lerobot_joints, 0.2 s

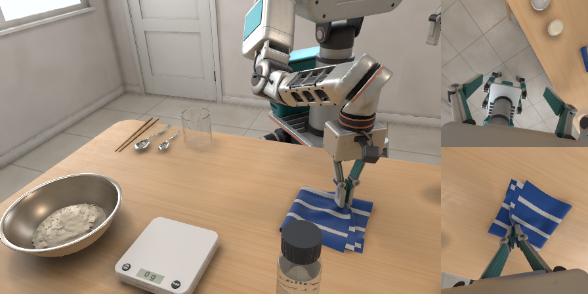R joints 48 24 -12 72 148 146 -46, 640 -432 40, 0 -1 -100, -19 -98 1, 3. L joints 120 7 -102 89 -94 99 -132, 495 -19 284, 0 0 -100, 0 -100 0, 144. Torso joints 251. Camera 1090 -860 534, -81 28 -52, 37 93 -7
{"right_j1.pos": 47.7, "right_j2.pos": 24.1, "right_j3.pos": -11.7, "right_j4.pos": 71.6, "right_j5.pos": 148.2, "right_j6.pos": 146.4, "right_j7.pos": -45.5, "right_grip.pos": 2, "left_j1.pos": 120.1, "left_j2.pos": 6.9, "left_j3.pos": -102.3, "left_j4.pos": 89.3, "left_j5.pos": -94.2, "left_j6.pos": 98.9, "left_j7.pos": -132.4, "left_grip.pos": 100, "t1.pos": 250.5}

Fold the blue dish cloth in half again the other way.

{"right_j1.pos": 46.6, "right_j2.pos": 24.1, "right_j3.pos": -12.3, "right_j4.pos": 73.2, "right_j5.pos": 149.6, "right_j6.pos": 146.3, "right_j7.pos": -50.2, "right_grip.pos": 4, "left_j1.pos": 120.0, "left_j2.pos": 6.9, "left_j3.pos": -102.3, "left_j4.pos": 89.3, "left_j5.pos": -94.3, "left_j6.pos": 98.8, "left_j7.pos": -132.3, "left_grip.pos": 100, "t1.pos": 251.1}
